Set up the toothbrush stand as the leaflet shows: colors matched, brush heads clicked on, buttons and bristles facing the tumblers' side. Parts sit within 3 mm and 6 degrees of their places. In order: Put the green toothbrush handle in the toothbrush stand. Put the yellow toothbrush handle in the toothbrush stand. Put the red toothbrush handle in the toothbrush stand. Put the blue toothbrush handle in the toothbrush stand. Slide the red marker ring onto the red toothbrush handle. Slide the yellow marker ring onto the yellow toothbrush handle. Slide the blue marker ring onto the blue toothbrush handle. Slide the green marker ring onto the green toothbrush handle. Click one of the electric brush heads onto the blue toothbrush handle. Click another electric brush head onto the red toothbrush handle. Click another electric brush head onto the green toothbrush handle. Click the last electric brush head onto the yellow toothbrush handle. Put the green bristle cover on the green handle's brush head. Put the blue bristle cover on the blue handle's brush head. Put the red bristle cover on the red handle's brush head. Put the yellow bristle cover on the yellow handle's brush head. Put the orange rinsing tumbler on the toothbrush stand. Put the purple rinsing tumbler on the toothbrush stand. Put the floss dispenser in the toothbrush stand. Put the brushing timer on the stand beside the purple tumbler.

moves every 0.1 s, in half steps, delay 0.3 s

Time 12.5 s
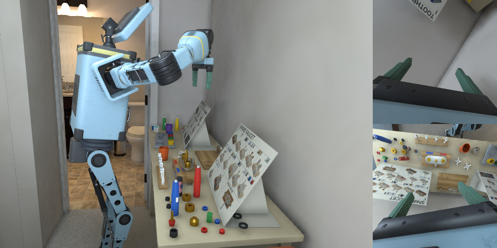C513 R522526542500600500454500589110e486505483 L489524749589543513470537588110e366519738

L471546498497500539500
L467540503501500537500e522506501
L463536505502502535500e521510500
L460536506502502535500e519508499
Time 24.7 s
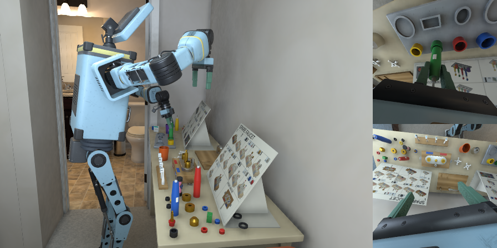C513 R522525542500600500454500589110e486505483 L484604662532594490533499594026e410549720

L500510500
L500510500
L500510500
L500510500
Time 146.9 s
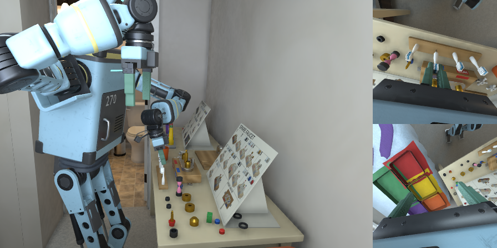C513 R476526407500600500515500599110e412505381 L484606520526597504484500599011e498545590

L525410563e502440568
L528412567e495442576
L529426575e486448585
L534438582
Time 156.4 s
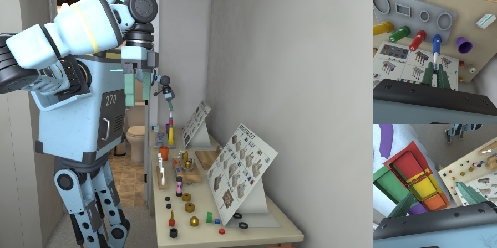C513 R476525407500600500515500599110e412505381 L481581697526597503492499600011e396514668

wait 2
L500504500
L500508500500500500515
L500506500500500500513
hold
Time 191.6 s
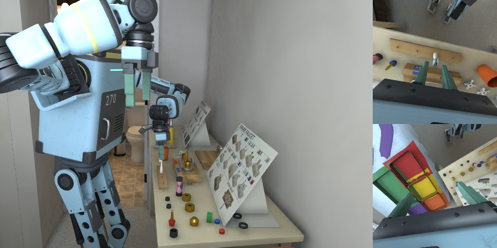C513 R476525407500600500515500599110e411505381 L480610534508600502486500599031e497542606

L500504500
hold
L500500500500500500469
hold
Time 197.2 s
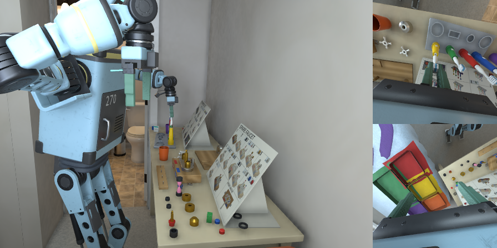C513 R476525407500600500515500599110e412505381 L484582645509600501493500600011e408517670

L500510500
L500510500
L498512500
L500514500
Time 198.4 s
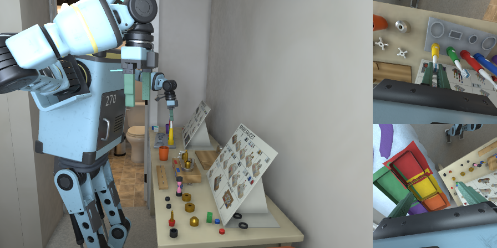C513 R476526407500600500515500599110e412505381 L484587645509600501493500600011e409516671

L502502502
hold
hold
hold
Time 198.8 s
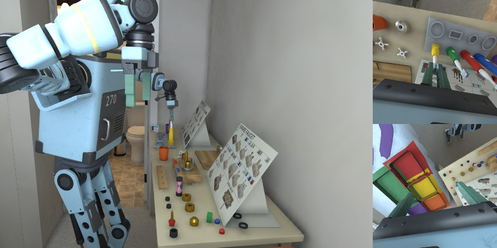C513 R476525408500600500515500599110e412505381 L484587645509600501493500600011e409516671

L500496500
L500492500
hold
hold
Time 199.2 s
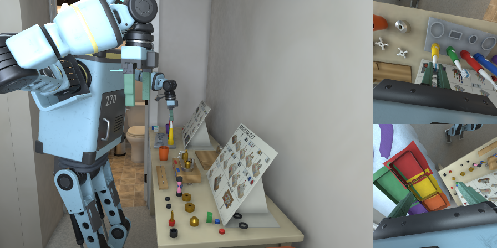C513 R476525407500600500515500599110e412505381 L484587645509600501493500600011e409516671

hold
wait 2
L500504500
L500508500500498500515
L500506500500498500513
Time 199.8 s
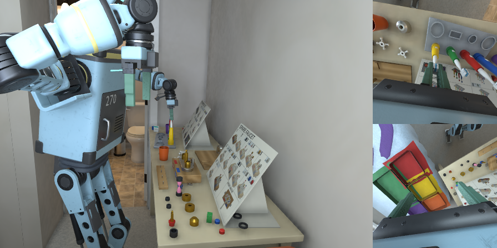C513 R476525407500600500515500599110e412505381 L484586645509600501493500600011e409516671

hold
hold
hold
hold
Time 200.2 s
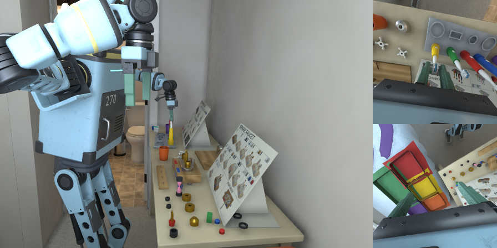C513 R476525407500600500515500599110e412505381 L484587645509600501492500600024e409516671

R511520506500500498460 L500480500
R525540517499500496460 L502462498
R538564525499502494460 L508458485
R549578529499502490500 L519464467
R553586533499500490500 L533470447
R555586532499500490500 L542472429
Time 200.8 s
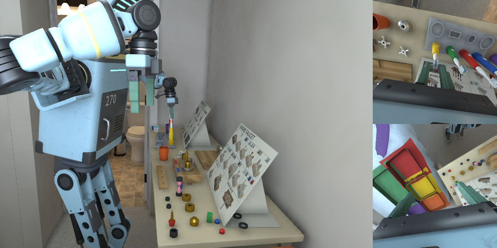C513 R479531410502600500515500599110e412506381 L485582644509600501492500600024e408516671

R555586532499502490460 L547474422
R555586532498502488460e533512507 L546476427
R555586532498500488466 L536480442
R555584532500500488500 L525486460
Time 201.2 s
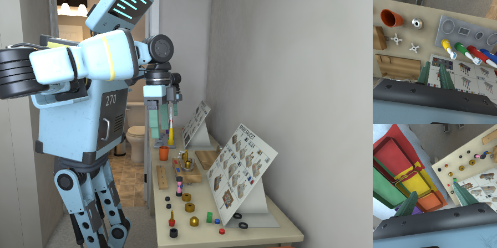C513 R492552417509600498516500599074e420510382 L493575630509600501492500600024e423516671

R553584533501502490500 L511494480
R553584533499502490500
R555584534498502488500
R557584534498502486500
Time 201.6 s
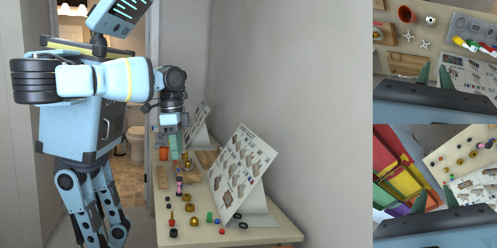C513 R502568423516599497517500599040e426513384 L499572621509600501492500600024e434516670

R555586532498502488500e552528527
R555586532499500490500
R555584532499500490500
R555584532499502490500
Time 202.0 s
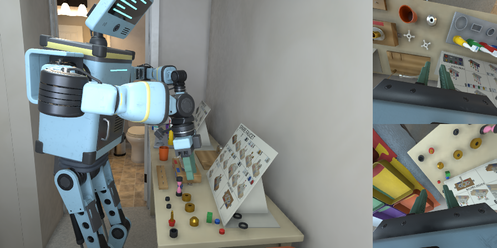C513 R515588432524597496518500598040e440521390 L499572621509600501492500600024e435516670

R555586532498502488500
R553582529496502488500
R537568521
R522550511499500496500
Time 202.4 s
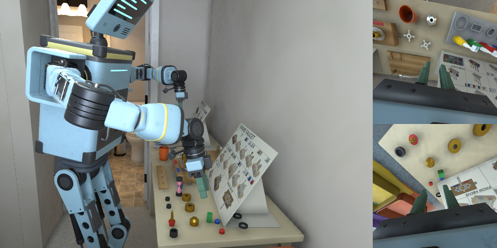C513 R527607439530595494519500598040e451530398 L499572621509600501492500600024e435516670

R508526503
R502508500
hold
hold
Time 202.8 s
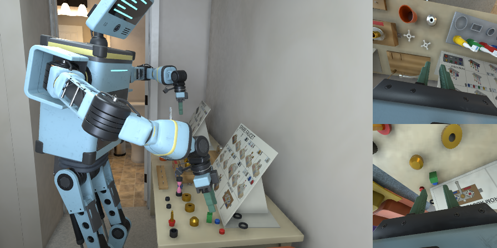C513 R532618442533594493519500598040e456536404 L499572621509600501492500600024e435516670

hold
R496516503500498500500
R491530505
R493540505
R498538500
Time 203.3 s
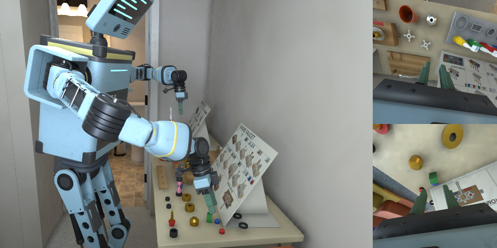C513 R532618442534594493519500598040e456536404 L499572621509600501492500600024e435516670

R500534500
R500524500
R500514500
hold
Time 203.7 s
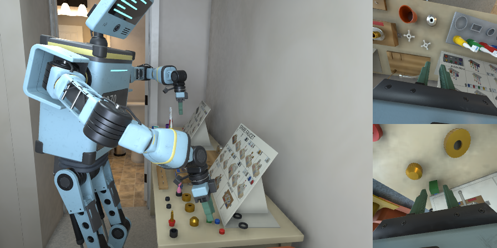C513 R531627442533594494518500598040e456541406 L499572621509600501492500600024e435516670

hold
R498500500500500500460
hold
hold
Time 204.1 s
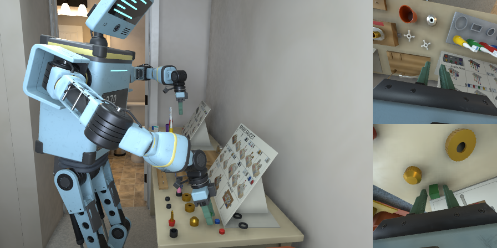C513 R531629442534594494518500598040e457542407 L499572621509600501492500600024e435516670

hold
hold
hold
R498480500
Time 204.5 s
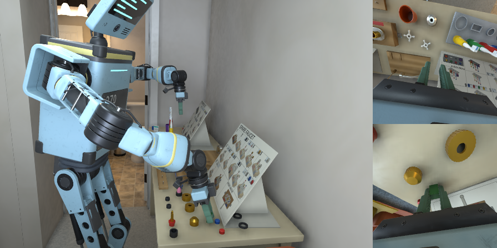C513 R531629442534594494518500598020e456542406 L499572621509600501492500600024e435516670

R492458501
R482434503
R470422504 L500500500
R466414505
R466418505e478454471
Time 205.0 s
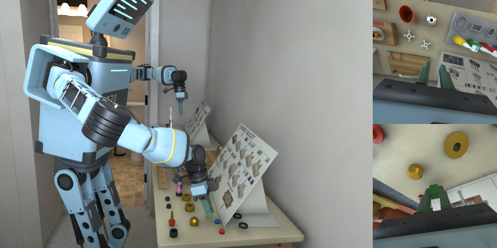C513 R529621443534594494518500598020e455538403 L499572621509600501492500600024e435516670

R474436502
R482456501
R490478501
hold
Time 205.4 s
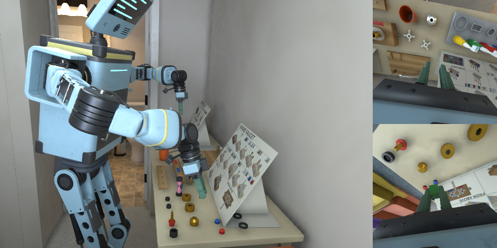C513 R523605444534594494518500598020e451531398 L499572621509600501492500600024e435516670

hold
hold
B500501501
B500504504
B500508510
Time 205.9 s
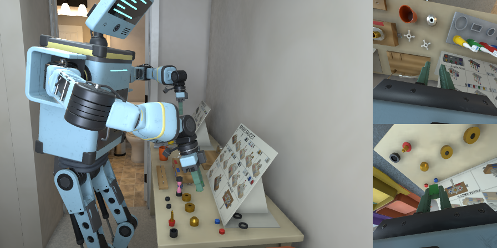C513 R521601444534594494518500598020e449527396 L499572621509600501492500600024e435516670

B500512515
B500516520
B499520524
B499524528
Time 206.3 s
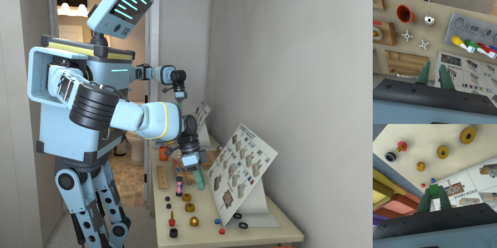C513 R524601449534594495516500599020e453527400 L497572626509600501489500599024e431516673

B499527532
B499530536
B499533539
B499535541
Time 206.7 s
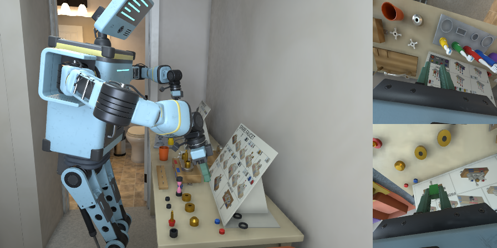C513 R529601466534594497509500600020e461527410 L490572640509600502482500598024e424516681

B499536543
B499537545
B498538546
B498538546
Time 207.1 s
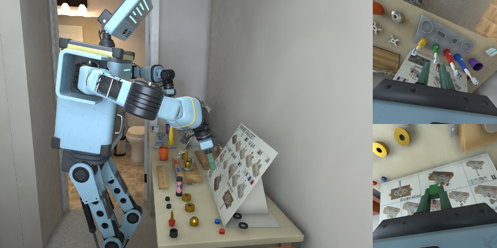C513 R538601499534594501495500600020e479527437 L476572666508600503469500595024e402516700

B498538546
B499538546
B499537544
B499535542
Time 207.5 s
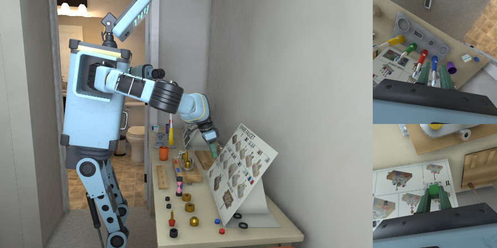C513 R541601534533594506482500598020e492527463 L457572691508600504456500590024e379516714

B499533540
B499531537
B499528533
B499524529
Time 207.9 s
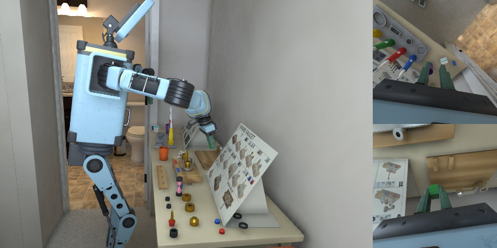C513 R541601566532594510469500595020e500527490 L437572711507600505445500584024e357516724

B499521526
B500518521
B500514516
B500509511
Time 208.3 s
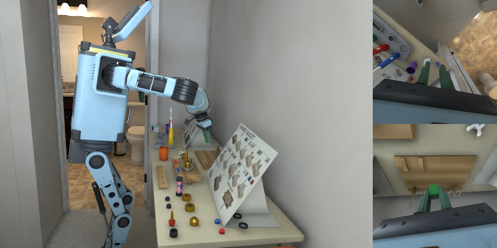C513 R538601587532594513462500592020e504527505 L422572723507600505439500579024e344516728

B500505507
hold
hold
hold
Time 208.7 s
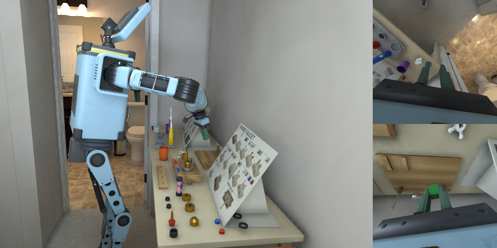C513 R536601598531594514457500590020e505527516 L414572729507600506435500576024e334516731

hold
hold
R490482511500492500500
R481462524500482500500
R469440538500474500500
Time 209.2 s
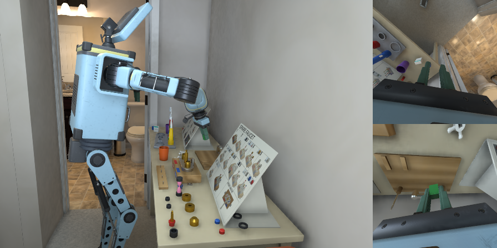C513 R536601598531594515457500590020e505527517 L414572728507600506435500576024e333516731

R462428548500468500500
R457424552500464500500
R457428552499464502500
R451434558499464502500
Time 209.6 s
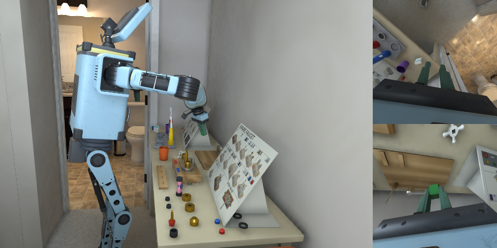C513 R531592604529594519444500583020e507523519 L414572728507600506435500576024e333516731

R447442562500464500500
R446458564500466500500
R449474563500466500500e507482551
R447484567500464500500
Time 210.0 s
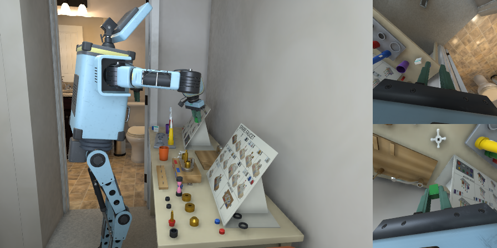C513 R521577616522594526424500565020e509517526 L414572728507600506435500576024e333516731

R442492571500464500500
R438498576502464501500
R435498577502464501500
R434500578500464500500
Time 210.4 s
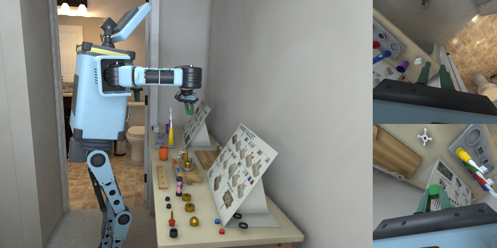C513 R511571628516594530411500546020e510514535 L414572728507600506435500576024e333516731

R435502577500466500500
R436502575500466500500
R440502570502466501500
R452504556502472501500
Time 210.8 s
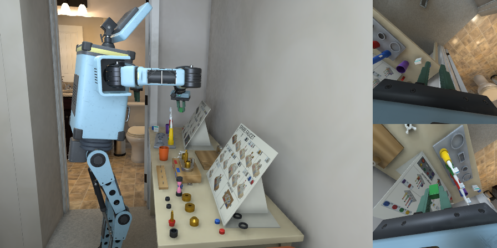C513 R495571647506594533402500518020e509516556 L414572728507600506435500576024e333516731

R467508537501480498500
R480520521501490498500
R489530512500496500500
R496524507
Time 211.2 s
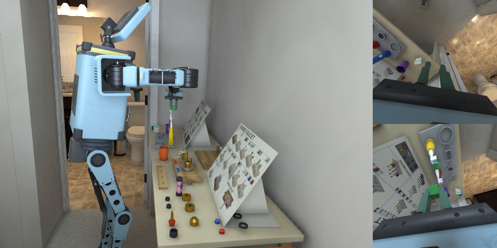C513 R485572660499594534400500497020e507517567 L414572728507600506435500576024e333516731

hold
hold
hold
hold
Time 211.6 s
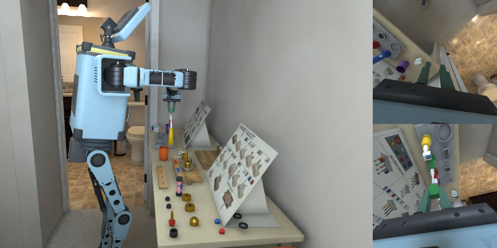C513 R482576663497594534400500492020e505520571 L414572728507600506435500576024e333516731

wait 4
R497502501502498501500
R496506503502494501500
R496510503502490501500
R496510503
R497512501
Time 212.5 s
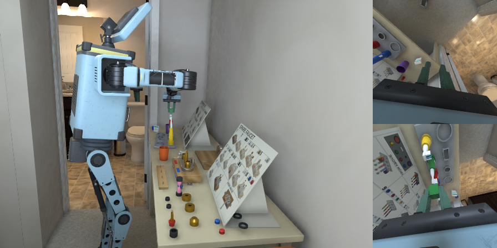C513 R482577663497594535400500490020e505520571 L414572728507600506435500576024e333516731

R500512500
R500512500
R500510500
R500512500
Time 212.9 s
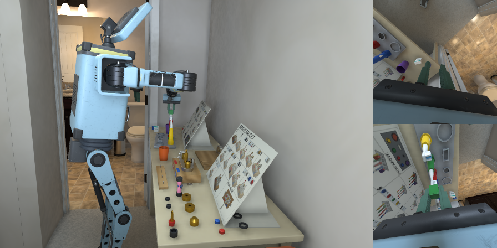C513 R481579664495594535401500487020e505521571 L414572728507600506435500576024e333516731

R500512500
R500512500
R500510500
R500510500
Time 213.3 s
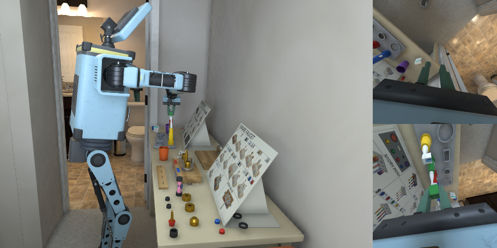C513 R481582664495594535401500487020e505523571 L414572728507600506435500576024e333516731

R500512500
R500512500
R500510500
hold
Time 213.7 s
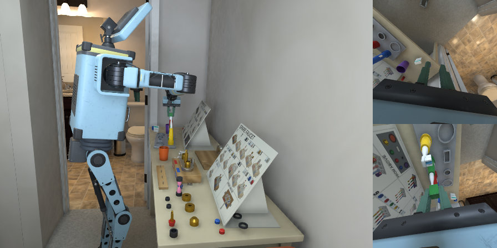C513 R481584664495594535401500487020e505524571 L414572728507600506435500576024e333516731

hold
R500502500500500500515
R500502500500500500513
hold
hold
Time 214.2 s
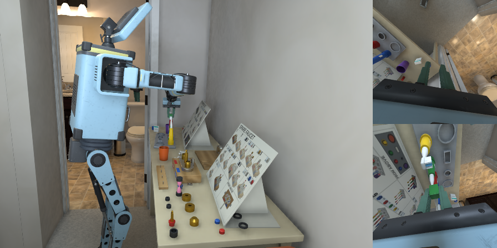C513 R481586664495594535401500487020e505525571 L414572728507600506435500576024e333516731

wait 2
R500474500 L512520511501494498513
R502450496 L527540521501488498500
R507444486500502500500e510462485 L543562534501480498500
R513454471499506502500 L554576544504476497500
